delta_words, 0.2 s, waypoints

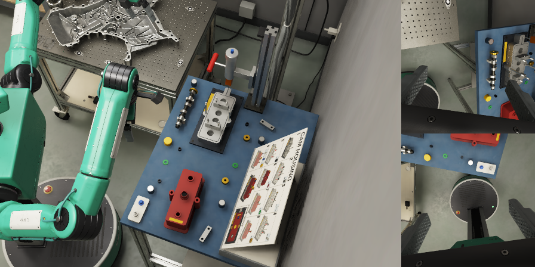R -194 1148 668, 0 100 0, 2 0 -100, 110. L -220 1363 1268, 38 91 -18, 75 -41 -52, 110. Base. Camera 1672, 1 88 48, 100 -1 0

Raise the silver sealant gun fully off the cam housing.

R right 0 tipaway 0 L right 39 down 44 near 13 tipnear 3 ccw 7 B500500500
